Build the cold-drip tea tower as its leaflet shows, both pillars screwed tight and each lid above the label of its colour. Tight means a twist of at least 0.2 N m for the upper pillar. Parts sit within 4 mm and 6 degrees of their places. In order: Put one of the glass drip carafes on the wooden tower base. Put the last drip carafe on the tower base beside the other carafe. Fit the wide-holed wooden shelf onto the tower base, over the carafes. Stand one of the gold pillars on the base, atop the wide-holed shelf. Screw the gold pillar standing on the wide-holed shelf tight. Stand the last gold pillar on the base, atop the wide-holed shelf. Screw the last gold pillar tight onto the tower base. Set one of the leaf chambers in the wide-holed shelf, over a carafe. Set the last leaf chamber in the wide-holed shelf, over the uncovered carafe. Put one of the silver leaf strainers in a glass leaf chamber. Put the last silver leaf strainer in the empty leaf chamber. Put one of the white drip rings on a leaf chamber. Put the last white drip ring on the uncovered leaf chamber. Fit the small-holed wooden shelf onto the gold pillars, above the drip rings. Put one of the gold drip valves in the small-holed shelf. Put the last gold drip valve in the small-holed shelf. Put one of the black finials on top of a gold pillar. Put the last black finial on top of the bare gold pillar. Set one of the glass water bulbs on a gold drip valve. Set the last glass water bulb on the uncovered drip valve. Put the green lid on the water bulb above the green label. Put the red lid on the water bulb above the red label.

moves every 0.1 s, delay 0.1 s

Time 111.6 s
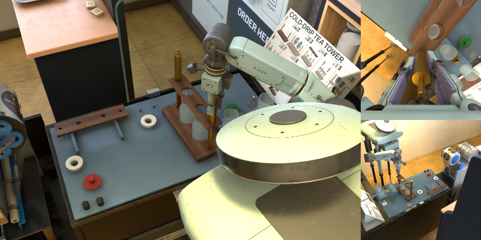C548 R528718461501600499553500585024e602692425

R500500500500563500500e501502501
R500500500500563501500e501498497
R500500500500563501500e502498496
R500500500500562501500e502499497
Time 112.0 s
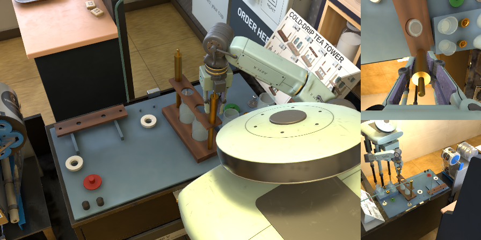C548 R528718461500600499599500512024e603692425

R500500500499563501500e502502499
R500500500500562501500e502502499
R500500500500563501500e502502499
R500500500500561501500e502501498
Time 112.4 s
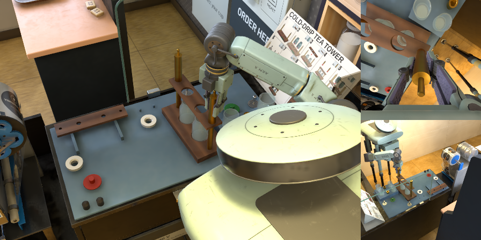C548 R528718461499600499571500430024e603691424

R500500500500563501500e502501498
R500500500500553501500e501503500
R500500500500529500500
R500500500500510500500
